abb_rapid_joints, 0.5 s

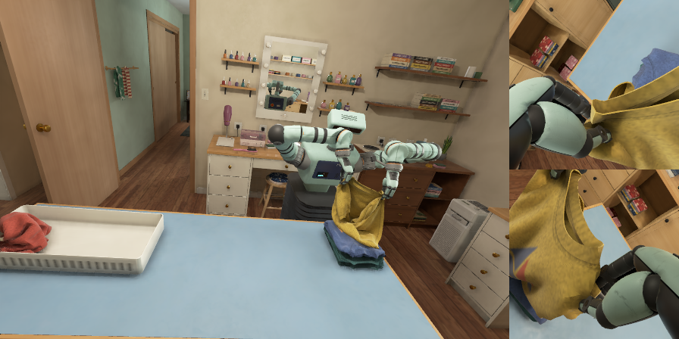R joints 132 66 -75 123 134 -102 108, 408 -72 1083, -17 -3 -98, 96 20 -18, 0, tips 13 38 102, 19 47 106, 5 44 105. L joints 129 63 -83 109 125 -94 91, 496 84 1068, -17 3 -98, -96 21 17, 0, tips 15 -37 103, 18 -48 106, 4 -39 103. Torso joints 157. Base. Camera 1303 -602 1514, -91 12 -41, 8 99 11
T_ROB_R: MoveAbsJ [131.9,65.7,-75.2,123.0,133.5,-101.5,108.2], vmax, fine, tool0;
T_ROB_R: g_MoveTo 0.0;
T_ROB_R: Set_thumb [13.0,37.9,102.3];
T_ROB_R: Set_index [18.8,46.8,105.8];
T_ROB_R: Set_middle [4.8,43.8,104.6];
T_ROB_L: MoveAbsJ [128.7,63.3,-82.9,108.9,125.3,-93.8,91.0], vmax, fine, tool0;
T_ROB_L: g_MoveTo 0.0;
T_ROB_L: Set_thumb [15.0,-36.8,103.1];
T_ROB_L: Set_index [18.0,-48.1,106.2];
T_ROB_L: Set_middle [3.8,-39.4,102.9];
Set_torso [157.5];
Set_base [0.0,0.0,0.0];

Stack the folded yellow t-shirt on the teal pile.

T_ROB_R: MoveAbsJ [128.1,64.9,-76.0,124.2,128.4,-99.2,108.0], vmax, fine, tool0;
T_ROB_R: Set_thumb [18.8,69.0,81.5];
T_ROB_R: Set_index [15.4,18.6,89.4];
T_ROB_R: Set_middle [4.2,32.1,97.6];
T_ROB_L: MoveAbsJ [125.5,63.1,-83.6,111.4,120.4,-90.8,92.1], vmax, fine, tool0;
T_ROB_L: Set_thumb [18.8,-71.7,79.0];
T_ROB_L: Set_index [15.5,-18.5,89.8];
T_ROB_L: Set_middle [4.3,-30.5,97.0];
Set_base [0.0,0.1,0.0];
